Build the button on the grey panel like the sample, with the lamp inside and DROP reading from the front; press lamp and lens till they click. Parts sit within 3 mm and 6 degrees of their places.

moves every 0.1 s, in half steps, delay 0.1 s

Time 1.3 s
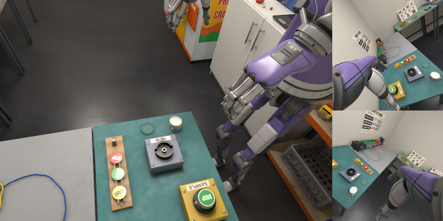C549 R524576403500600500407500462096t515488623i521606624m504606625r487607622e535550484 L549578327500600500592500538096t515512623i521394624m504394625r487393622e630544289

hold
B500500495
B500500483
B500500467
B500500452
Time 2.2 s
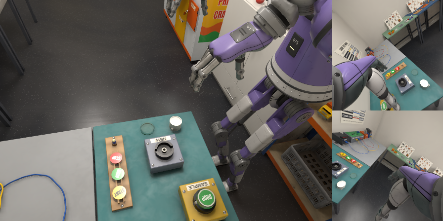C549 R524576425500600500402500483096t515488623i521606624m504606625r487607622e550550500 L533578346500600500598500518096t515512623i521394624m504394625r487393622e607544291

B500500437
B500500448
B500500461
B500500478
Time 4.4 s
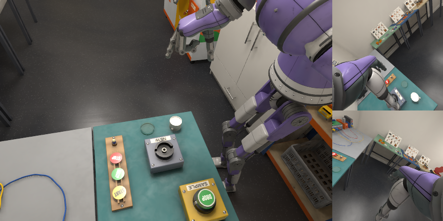C549 R529576446500600500400500503096t515488623i521606624m504606625r487607622e572550516 L519579365500600500600500498064t515507624i515400625m506456575r490459566e580545299

L416552470t500488500i500513500
L416556470t500487500i500513500
L416558470499498502500t500487500i500513500
L417562469t500488500i500512500e474518524
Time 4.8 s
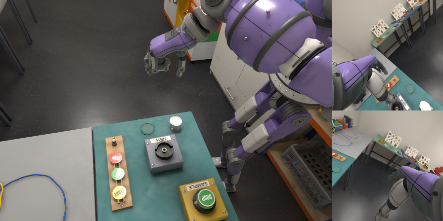C549 R529576446500600500400500503096t515488623i521606624m504606625r487607622e572550516 L504589360501600500600499499042t515493624i515415625m506456575r490459566e576550302

L419566470501496503500t500490500i500511500e472520527
L421570471t500491500i500504500e470526530
L424578473t500498500i500504500e467532535
L427580475499498502500t500497500
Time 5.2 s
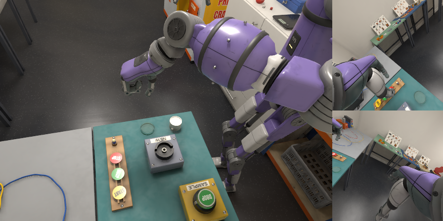C549 R529576446500600500400500503096t515488623i521606624m504606625r487607622e572550516 L487602354501600500600499501021t515479624i516430625m506456575r490459566e570554308

L437582479t500497499i500504499m500500499
L446588483501498503500t500499500i499500500
L452594485501498503500t500497500i500502500
L465598488t501491498i501509498m500500498r500500498
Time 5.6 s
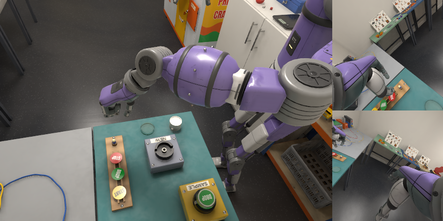C549 R529576446500600500400500503096t515488623i521606624m504606625r487607622e572550516 L471622348501600500600499502014t515474624i515433625m507456574r490459566e563562317

L476590493499498502500t500499500i500501500m500500501r500501500
L486572496t499503501i499497501
L494552498t499505501r500500501
L498538499
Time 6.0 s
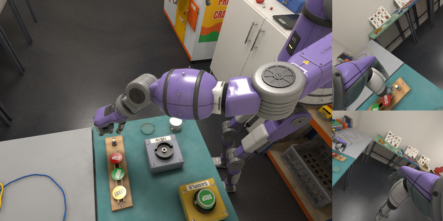C549 R529576446500600500400500503096t515488623i521606624m504606625r487607622e572550516 L466639346501600500600499503009t516471624i516436625m507457574r490460565e559571327

L500526500
L500512500
hold
hold
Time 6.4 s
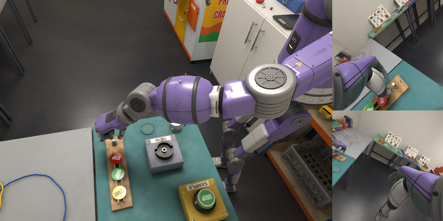C549 R529576446500600500400500502096t515488623i521606624m504606625r487607622e572550516 L466646346501600500600499503014t515474624i515433626m507457575r490460566e559574330

L499514502500498500500
L499528504
L499532504
L497524501
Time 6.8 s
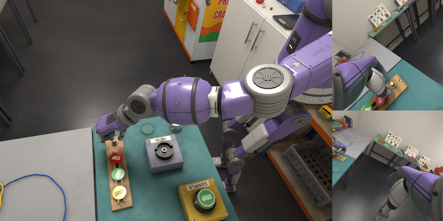C549 R529576446500600500400500503096t515488623i521606624m504606625r487607622e572550516 L466649346501600500600499504014t515474624i515433626m507457575r490460566e559576332

L498518499
L498512499
hold
L500502500
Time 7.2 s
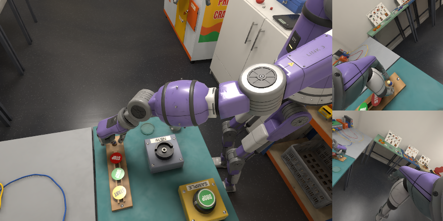C549 R529576446500600500400500503096t515488623i521606624m504606625r487607622e572550516 L465653346500600500600500504014t515474624i515433626m507457575r490460566e558578335

hold
hold
Lt500497500i500504500
Lt500495500i500506500
Lt500495500i501506500
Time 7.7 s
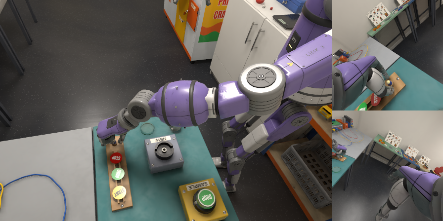C549 R529576446500600500400500503096t515488623i521606624m504606625r487607622e572550516 L465654346500600500600500504014t515474624i515433626m507457575r490460566e558578335

Lt500496500i501507500
Lt500496500i501506500
Lt500496500i501506500
Lt500496500i501506500
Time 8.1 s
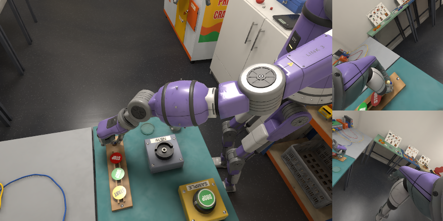C549 R529576446500600500400500503096t515488623i521606624m504606625r487607622e572550516 L465653346500600500600500504003t515468624i516442626m507457575r490460566e558578335

Lt500498499i500504498
Lt500493498i501509496m500500498r500500499
Lt501487496i502514494m500500497r500500497
L500498500t502486495i503514494m500500497
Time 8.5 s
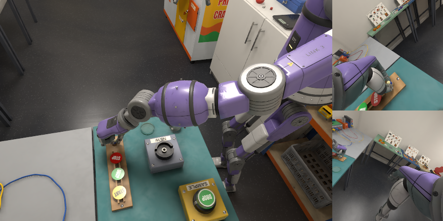C549 R529576446500600500400500503096t515488623i521606624m504606625r487607622e572550516 L465654346500600500600500504001t515467624i516444625m507456573r490460565e558578335

L500488500t502485495i503515495m500500497r500500497e499486487
L503474499m500500497r500500497e501480477
L514458497502502501500t502487496m500500497e513474451
L532450492502506501500i501515494m500500497r500500497
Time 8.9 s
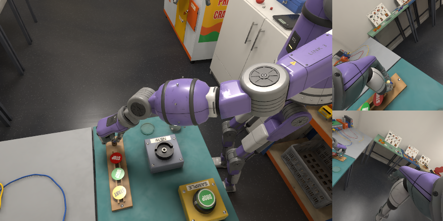C549 R529576446500600500400500502096t515488623i521606624m504606625r487607622e572550516 L466650346500600500600500504000t515466624i518444626m507456569r490460561e558576333

L563452482500510500500
L588460477501510498500m500500497r500499497
L602466474501510498500
L609476474501510498500m500500497r500499498
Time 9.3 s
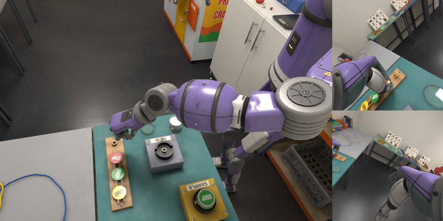C549 R529576446500600500400500502096t515488623i521606624m504606625r487607622e572550516 L477641343499600500600501498000t515466624i516445626m507456567r490459558e568570314

L609484474499510497500
L600492476499510497500e573472441
L583504481501510498500m500499498r499499499
L559514487501510498500
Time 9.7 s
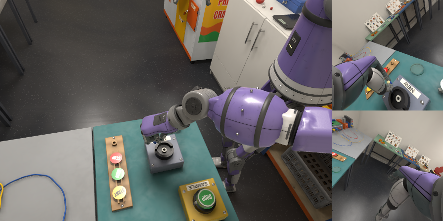C549 R529576446500600500400500502096t515488623i521606624m504606625r487607622e572550516 L502637337499600499600501490001t515466624i516445626m507456564r490458556e585565298

L533524493
L511526498
L500518500501502498500
hold
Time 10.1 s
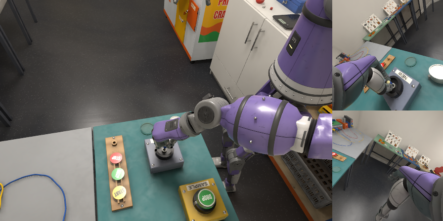C549 R529576446500600500400500503096t515488623i521606624m504606625r487607622e572550516 L508641336500600500599500487001t515466624i516445626m507455562r489457556e591564295

hold
hold
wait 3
L500504500
L500506500499500497500
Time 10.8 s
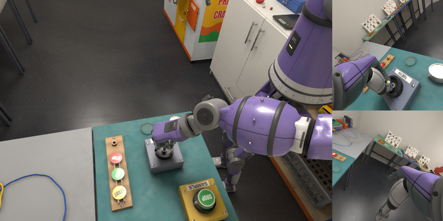C549 R529576446500600500400500503096t515488623i521606624m504606625r487607622e572550516 L508642336500600500599500486001t515466624i516445626m507455562r489457556e590565295

L500508500
L500506500
L500506500
L500506500
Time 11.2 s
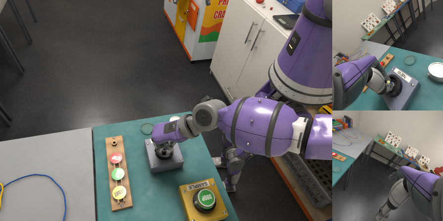C549 R529576446500600500400500503096t515488623i521606624m504606625r487607622e572550516 L508643336502600500599498486001t515466624i516445626m507455562r489457556e590565296

hold
L500504500
L501504498
L501504498t503486495
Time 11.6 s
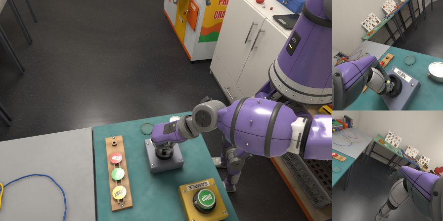C549 R529576446500600500400500503096t515488623i521606624m504606625r487607622e572550516 L507644336501600500599498486001t515466624i516445626m507455562r489457556e589565296

hold
hold
L500504500
L500508500
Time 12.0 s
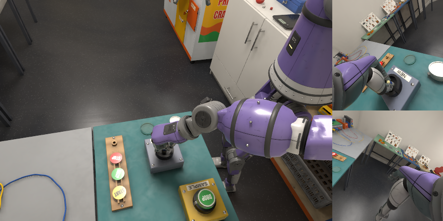C549 R529576446500600500400500503096t515488623i521606624m504606625r487607622e572550516 L507644336501600500599499486001t515466624i516444626m507455562r489457556e590566296

L500508500
L500508500
hold
hold
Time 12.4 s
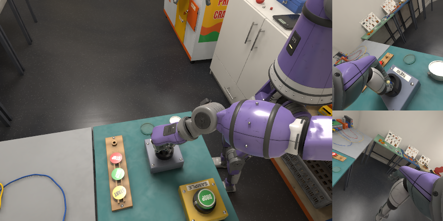C549 R529576446500600500400500503096t515488623i521606624m504606625r487607622e572550516 L507646336501600500599499486001t515466624i516445626m507455562r489457556e589566296

Lt502490497i502510496
Lt501497499i501504499
Lt500501500i500499500
Lt500501500
Lt500502500i499498500
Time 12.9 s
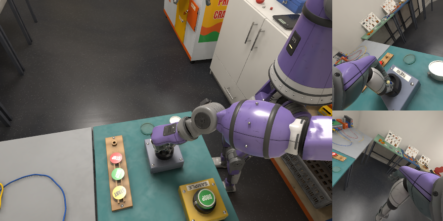C549 R529576446500600500400500503096t515488623i521606624m504606625r487607622e572550516 L507646336501600500599499486002t515467624i516444626m507455562r489457556e589566296

Lt500502500i499498500
Lt500504500i499494500m500500502r500501502
Li499492499r500501505
Li499494500m500500505r501501505
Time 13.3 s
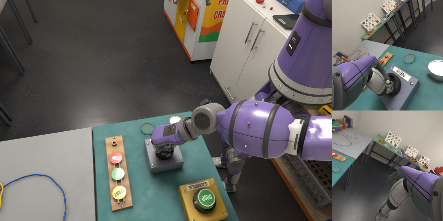C549 R529576446500600500400500503096t515488623i521606624m504606625r487607622e572550516 L507646336502600500599498486005t515469624i516442626m507455562r489457556e589566296

Lt500504501i499493500m500501508r501501506
L498498499t500505501i499493501r500501505
L497482501t500506501i499492501m499499504r500501504
L501464506t500501501i500496501m499500503
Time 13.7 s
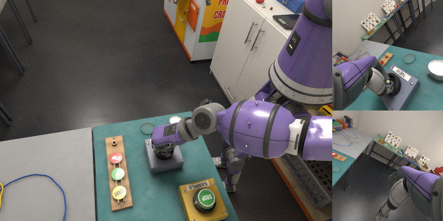C549 R529576446500600500400500503096t515488623i521606624m504606625r487607622e572550516 L508646336501600500599498486006t515469624i516440624m507456571r490459564e589566296

L511456534500504500500t500494499i500503500m500501501
L523464563500508500500t501487497i502512497m500501497r500500497
L530478585500510500500t499500500i499499500m500500501r500500501
L533496594500512500500t499504501i499496501e478510514
